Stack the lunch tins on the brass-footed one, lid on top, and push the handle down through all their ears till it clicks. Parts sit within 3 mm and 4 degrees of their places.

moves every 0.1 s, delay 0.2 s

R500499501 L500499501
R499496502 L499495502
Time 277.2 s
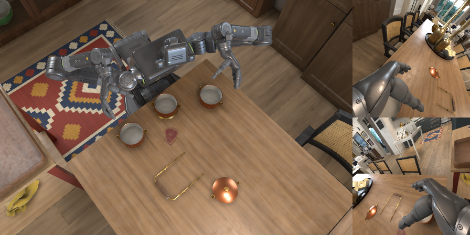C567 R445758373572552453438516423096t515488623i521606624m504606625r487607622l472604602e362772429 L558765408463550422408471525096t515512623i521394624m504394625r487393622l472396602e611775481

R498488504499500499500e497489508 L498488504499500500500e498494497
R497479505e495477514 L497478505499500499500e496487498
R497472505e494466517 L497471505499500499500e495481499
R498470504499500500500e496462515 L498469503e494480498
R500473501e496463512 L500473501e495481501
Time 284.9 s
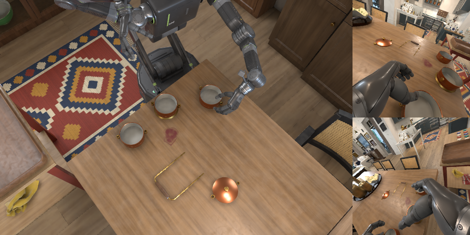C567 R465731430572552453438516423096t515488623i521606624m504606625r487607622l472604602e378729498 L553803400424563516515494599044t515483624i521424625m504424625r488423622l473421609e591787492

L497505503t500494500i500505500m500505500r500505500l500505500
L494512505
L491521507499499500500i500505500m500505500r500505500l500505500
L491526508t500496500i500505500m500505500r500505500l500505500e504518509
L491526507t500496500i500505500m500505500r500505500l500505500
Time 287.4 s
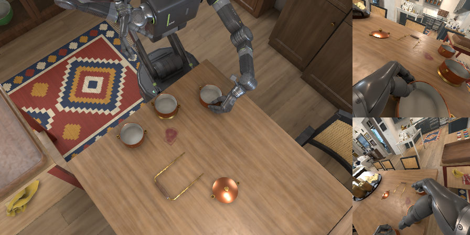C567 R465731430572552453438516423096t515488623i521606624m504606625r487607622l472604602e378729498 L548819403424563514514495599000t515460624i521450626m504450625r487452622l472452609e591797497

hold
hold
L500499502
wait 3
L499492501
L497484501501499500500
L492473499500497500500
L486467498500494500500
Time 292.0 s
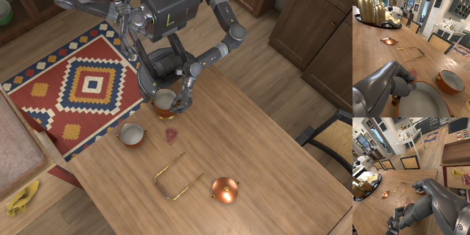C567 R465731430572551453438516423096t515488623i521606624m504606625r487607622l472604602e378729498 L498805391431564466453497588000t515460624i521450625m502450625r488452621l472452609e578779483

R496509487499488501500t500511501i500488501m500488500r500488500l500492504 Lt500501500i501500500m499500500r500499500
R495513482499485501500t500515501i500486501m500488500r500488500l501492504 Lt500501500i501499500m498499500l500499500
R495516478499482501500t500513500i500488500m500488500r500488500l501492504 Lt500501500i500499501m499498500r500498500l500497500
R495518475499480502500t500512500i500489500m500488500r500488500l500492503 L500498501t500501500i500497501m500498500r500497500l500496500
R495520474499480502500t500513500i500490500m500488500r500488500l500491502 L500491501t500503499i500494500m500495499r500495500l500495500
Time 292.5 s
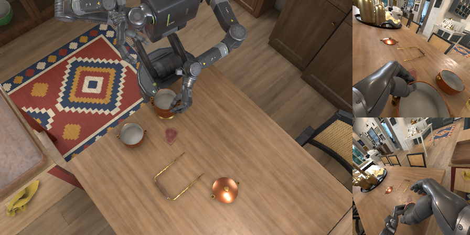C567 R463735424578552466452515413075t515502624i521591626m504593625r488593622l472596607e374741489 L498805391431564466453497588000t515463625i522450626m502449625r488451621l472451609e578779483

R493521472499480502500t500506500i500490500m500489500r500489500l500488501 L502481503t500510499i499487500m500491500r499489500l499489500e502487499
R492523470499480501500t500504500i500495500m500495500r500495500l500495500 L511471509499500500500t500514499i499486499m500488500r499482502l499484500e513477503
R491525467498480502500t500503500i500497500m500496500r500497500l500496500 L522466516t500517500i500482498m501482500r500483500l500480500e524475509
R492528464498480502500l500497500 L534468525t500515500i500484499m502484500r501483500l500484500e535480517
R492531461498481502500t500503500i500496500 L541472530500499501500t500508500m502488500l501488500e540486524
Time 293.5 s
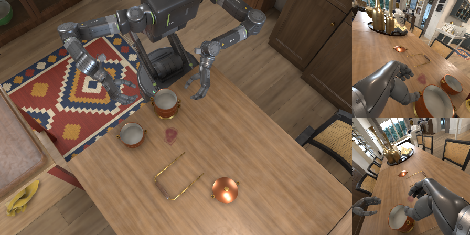C567 R455763391581556520517510402037t515522624i521574625m504575625r488577622l472579609e374762471 L521785408432563463451498587047t515484624i521423625m504422625r488422622l472420609e600767496

R489536457498494503500 L548485536
R489536457498497502500t500499500 L548486536500500500500
R489537458498500502500 L548487536500499500500e526494552
R489536458498503502500 L548488536e523492555
R489536459498506503500 L548488536500499500500e519494556
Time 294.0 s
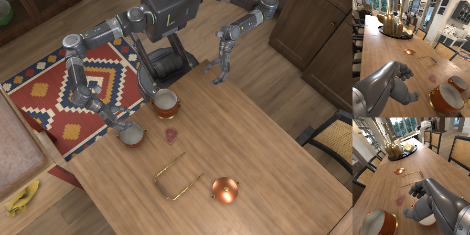C567 R449782368576559527528508404043t515518624i521576625m504576625r488577622l472579609e382764454 L544778424432563462450499587047t515484624i521423625m504422625r488422622l472420609e618764518

R490535463498507503500 L548490535e515498556
R491533467498508502500 L549490535499499501500e511500557
R494526476499507501500 L548490536e507500558
R496519485499506501500 L548491536
R498509494 L549491537500499500500
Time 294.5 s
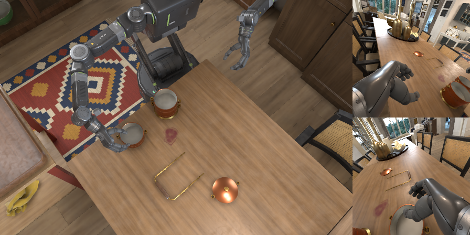C567 R444800349576562519519506402043t515518624i521576625m504576625r488577622l472579609e391767442 L568773441433562460448499585047t515484624i521423625m504422625r488422622l472420609e627762546

R499503499 L548494536500499500500
L546495534
L541498530499499500500
L532501524
L522503516
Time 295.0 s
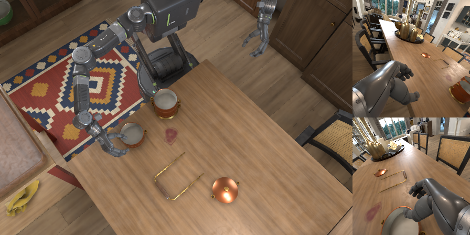C567 R443804346576563515515506401043t515518624i521576625m504576625r488577622l472579609e393768440 L592770458433562458447500585047t515484624i521423625m504422625r488422622l472420609e627763571

L511502509
hold
hold
hold
hold
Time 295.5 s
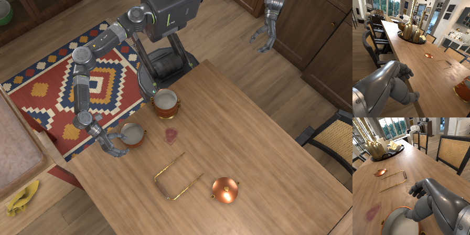C567 R443804346576563515515506401043t515518624i521576625m504576625r488577622l472579609e393768440 L600771463434561457446500584047t515484624i521423625m504422625r488422622l472420609e624764580

hold
R500497502
R500496503
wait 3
R502505501t500505500i500495500m500496500r500495500l500496500
R505513502m500495500
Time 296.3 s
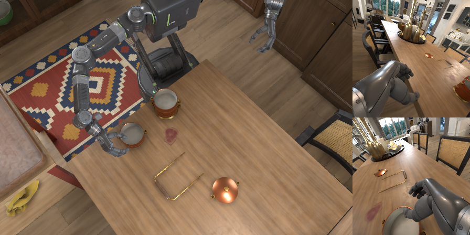C567 R443803346576563515515506401043t515518624i521576625m504576625r488577622l472579609e393768440 L600771463434561458446500584047t515484624i521423625m504422625r488422622l472420609e624764580

R508522504t500505500i500495500m500495500r500495500l500496500
R509526505t500504500i500495500m500495500r500495500l500496500
R508524505t500504500i500495500m500495500r500495500l500496500
R507519504t500504500i500495500m500495500r500495500l500495500
R506514504t500504500i500494500m500495500r500495500l500495500
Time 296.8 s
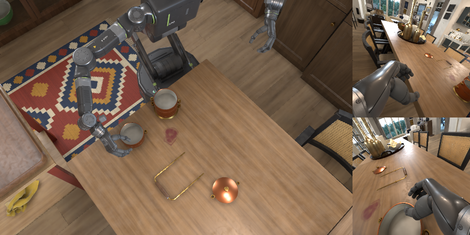C567 R446812347576563515515506401030t515524624i521569626m504569625r488570622l472573609e393770440 L600771463434561458446500584047t515484624i521423625m504422625r488422622l472420609e624764580

R504510503t500504500i500494500m500495500r500495500l500495500
R502505502t500505500i500494500m500495500r500495500l500495500
Rt500505500i500494500m500495500r500495500l500494500
Rt500505500i500494500m500495500r500495500l500494500
Rt500505500i500494500m500495500r500494500l500494500
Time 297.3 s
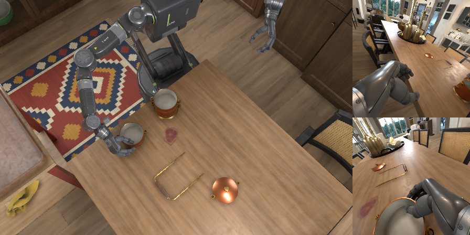C567 R448819348576563515515506401015t515530625i521560626m504561625r488562622l472565609e394771440 L600771463434561458446500584047t515484624i521423625m504422625r488422622l472420609e624764580

Rt500505500i500494500m500495500r500494500l500494500
Rt500505500i500495500m500495500r500494500l500494500
Rt500505500i500498499m500495500r500495500l501495500
Rt500505500m500496500
Rt500506498i500493498m500499499r500496500l500496500
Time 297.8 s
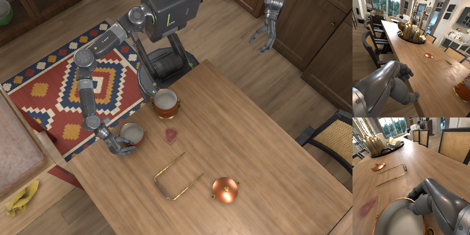C567 R448819348576563515515506401001t515537625i521553626m504554625r488553622l472555610e394771440 L600771463434561458446500584047t515484624i521423625m504422625r488422622l472420609e624764580

Rt502519492i499488495m500496497r500496500l500495500
Rt503530485i498483493m501493496
Rt504533483i497480491m501492496r501495497
Rr501494497
hold
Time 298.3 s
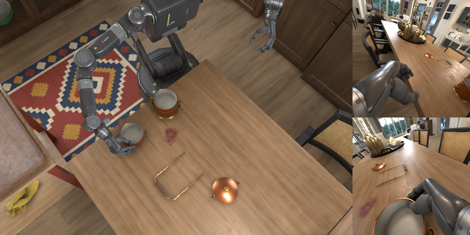C567 R448819348576563515515506401000t516540624i522551626m505551625r487549623l472549610e394771440 L600771463434561458446500584047t515484624i521423625m504422625r488422622l472420609e624764580

Rt504533483r501495498
hold
hold
R500489501
R500479501
R501465502
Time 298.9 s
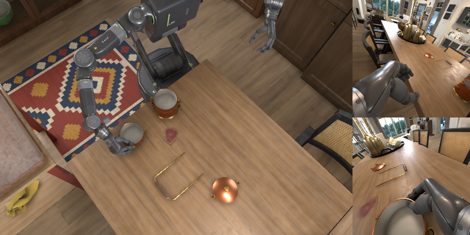C567 R448819348576563515515506401000t516539624i522550626m505551625r487548622l472549610e394771440 L600771463434561458446500584047t515484624i521423625m504422625r488422622l472420609e624764580

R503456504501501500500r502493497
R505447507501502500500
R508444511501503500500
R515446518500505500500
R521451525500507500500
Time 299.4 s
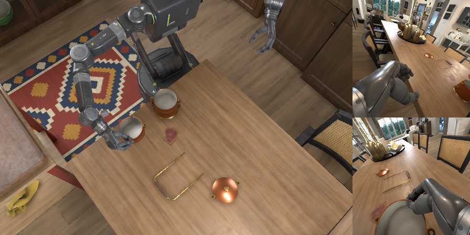C567 R449803349576563514514506401000t515539624i522549625m505551625r488549623l472549610e391768442 L600771463434561458446500584047t515484624i521423625m504422625r488422622l472420609e624764580

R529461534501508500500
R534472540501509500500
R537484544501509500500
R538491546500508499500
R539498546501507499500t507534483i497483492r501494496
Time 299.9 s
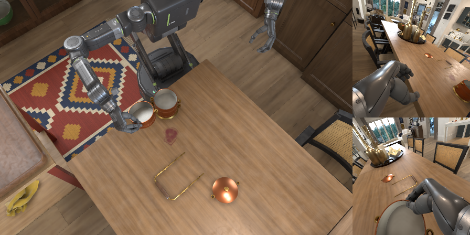C567 R462781364577564504500506400000t514539624i522549625m505551625r488549622l472549610e384764451 L600771463434561458446500584047t515484624i521423625m504422625r488422622l472420609e624764580

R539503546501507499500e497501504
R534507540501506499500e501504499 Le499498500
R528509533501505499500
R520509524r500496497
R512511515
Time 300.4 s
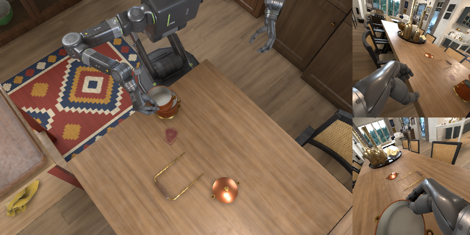C567 R480782384577563494488506401000t515539624i522549625m505551625r488548622l472549610e381763456 L600771463433561458446500584047t515484624i521423625m504422625r488422622l472420609e625765580

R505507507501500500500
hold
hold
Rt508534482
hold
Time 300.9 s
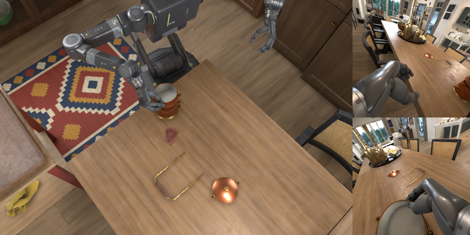C567 R485786389577563493486506401000t515539624i522549625m505551625r487549621l472549610e382764454 L600771463434561458446500584047t515484624i521423625m504422625r488422622l472420609e624764580

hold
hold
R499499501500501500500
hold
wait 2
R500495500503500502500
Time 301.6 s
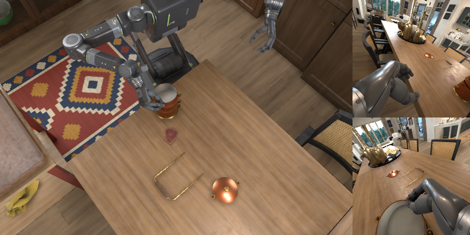C567 R485786389577563493486506401000t515539624i522549625m505551625r487549621l472549610e382764454 L600771463434561458446500584047t515484624i521423625m504422625r488422622l472420609e624764580

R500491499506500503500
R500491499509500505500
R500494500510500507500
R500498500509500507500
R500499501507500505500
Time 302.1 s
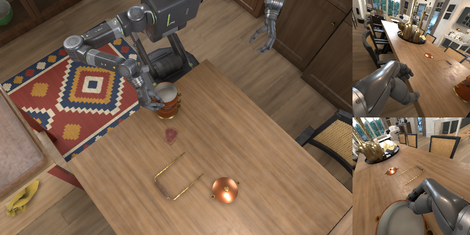C567 R485784389574567498485514402000t515539624i522549625m505551625r487549621l472549610e383764452 L600771463434561458446500584047t515484624i521423625m504422625r488422622l472420609e624764580

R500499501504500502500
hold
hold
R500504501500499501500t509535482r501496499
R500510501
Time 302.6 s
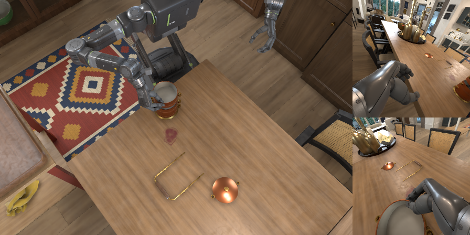C567 R485785389570571504484521403000t515539624i522549625m505551625r487549621l472549610e386764447 L600771463434561458446500584047t515484624i521423625m504422625r488422622l472420609e624764580

R500511501
R499507501
R499504501
R499504501
R500504502
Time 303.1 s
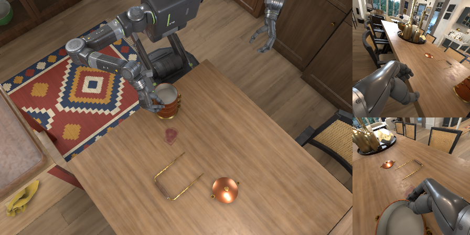C567 R485789389569572504485520403000t515539624i522549625m505551625r487549621l472549610e386764448 L600771463434561458446500584047t515484624i521423625m504422625r488422622l472420609e624764580

R500503502
R500502501
hold
hold
R499500501500499500500t505519492i499491496m500496498r501498499
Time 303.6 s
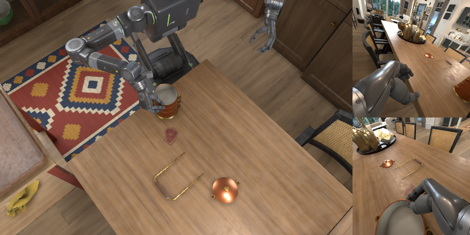C567 R485791389569572504485520403000t515539624i522549625m505551625r487548621l472549610e386764448 L600771463434561458446500584047t515484624i521423625m504422625r488422622l472420609e624764580

Rt499500500i500501500m500499500r500500501
R500500501500500500500t500499500m500501500r500501500l500501500
Rt500499500i499501500m500502500r500502500l500502500
R500499501t500499500i500502501m500503500r500503500l500503500
Rt500498499i500502500m500503500r500503500l500504500
Rt500493499i500512499m500508500r500511500l500510500
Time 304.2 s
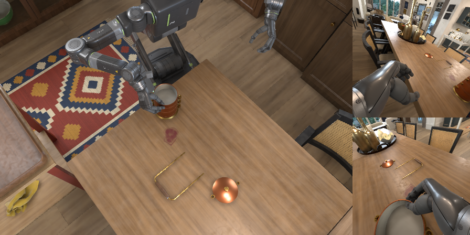C567 R485791389569572504485520403001t515536625i522551626m505553625r487549621l472549609e386764448 L600771463434561458446500584047t515484624i521423625m504422625r488422622l472420609e624764580

Rt500488499i500516499m500513500r500516500l499515500
Rt500484500i499518500m499515500r500518500l500519500
Rt500484500i499516500m499517500r500517500l500517500
Rt500491500r500512500l500513500
Rl500508500
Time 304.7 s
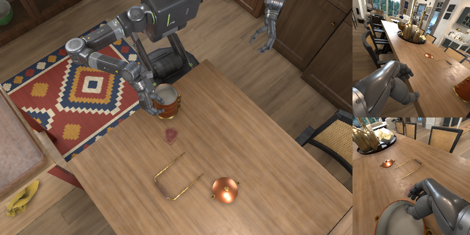C567 R485791389569572504485520403027t515525624i521567625m505566625r487566622l472566610e386764448 L600771463433561458446500584047t515484624i521423625m504422625r488422622l472420609e624764580

hold
hold
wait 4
R500494501
R500486501
R496473499499499499500
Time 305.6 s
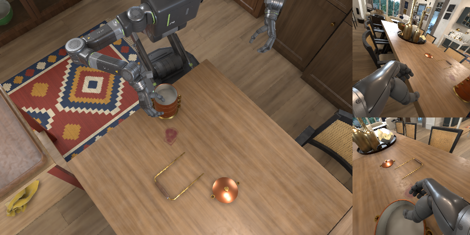C567 R485791389569572504485520403047t515515624i521577625m504578625r487578622l472580610e386764448 L600771463434561458446500584047t515484624i521423625m504422625r488422622l472420609e624764580

R489463495498498499500
R478459488496497497500
R467463480494495495500
R457471474492493494500
R452479472491492494500
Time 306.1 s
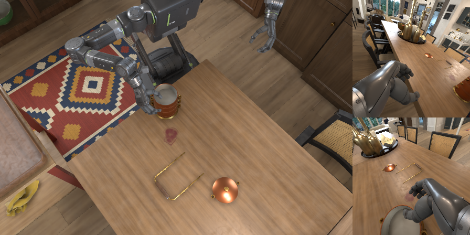C567 R481778387570571504488518402047t515515624i521577625m504578625r487578622l472580610e385763449 L600771463433561458446500584047t515484624i521423625m504422625r488422622l472420609e624764580

R452486472491492494500
R454493473491493494500
R462500477493494495500
R473506484495496496500
R486507492e498504502
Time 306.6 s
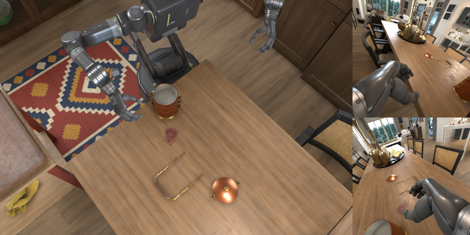C567 R461769375576565504500506400047t515515624i521577625m504578625r487578622l472580610e380763458 L600771463434561457446500584047t515484624i521423625m504422625r488422622l472420609e624764580

hold
R499499500499500500500
hold
hold
hold
